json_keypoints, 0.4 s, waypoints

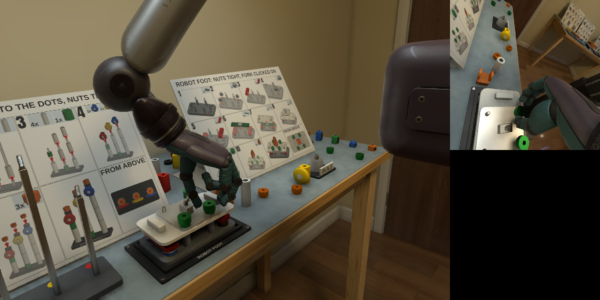R 430 105 83, 1 0 -100, -48 -88 0, 28, tips 15 25 125, 24 68 126, 6 69 125, -10 40 66, -22 39 60. Base. Camera 52 398 329, 71 -63 -31, -68 -73 -6
{"arm": {"points": [429.5, 105.4, 203.4, 441.9, 126.0, 83.4, 418.8, 83.7, 83.5], "thumb": [15.2, 25.4, 124.9], "index": [23.7, 68.1, 125.6], "middle": [5.9, 68.9, 125.2], "ring": [-10.0, 40.2, 65.7], "little": [-21.5, 38.6, 59.7]}, "base": [0.0, 0.0, 0.000]}

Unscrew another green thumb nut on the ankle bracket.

{"arm": {"points": [431.5, 106.5, 196.4, 454.7, 112.7, 76.4, 407.5, 100.0, 76.5], "thumb": [14.6, 24.8, 124.0], "index": [23.7, 68.3, 125.7], "middle": [6.7, 68.8, 125.4], "ring": [-10.0, 40.2, 65.5], "little": [-21.3, 38.6, 59.8]}, "base": [-0.3, 0.3, 0.000]}
